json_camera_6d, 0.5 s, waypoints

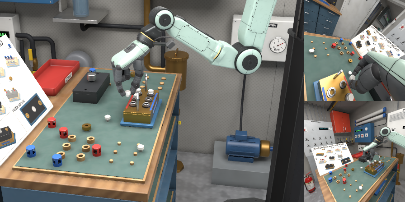R -82 -35 1485, -4 91 42, -91 14 -39, 5, tips 19 39 148, 21 72 150, 8 54 76, -13 52 67. Base. Camera 720, 1 -90 -43
{"arm": {"position": [-0.082, -0.035, 1.485], "rotation": [0.416, 0.395, -0.819, -0.909, 0.142, -0.392], "gripper": 0.005, "thumb": [0.019, 0.039, 0.148], "index": [0.021, 0.072, 0.150], "middle": [0.008, 0.054, 0.076], "ring": [-0.013, 0.052, 0.067]}, "base": [0.000, 0.000, 0.000]}

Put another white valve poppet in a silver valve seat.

{"arm": {"position": [-0.014, -0.035, 1.521], "rotation": [0.417, 0.393, -0.820, -0.909, 0.154, -0.388], "gripper": 0.000, "thumb": [0.020, 0.048, 0.145], "index": [0.022, 0.064, 0.147], "middle": [0.008, 0.053, 0.077], "ring": [-0.013, 0.052, 0.067]}, "base": [0.000, 0.000, 0.000]}
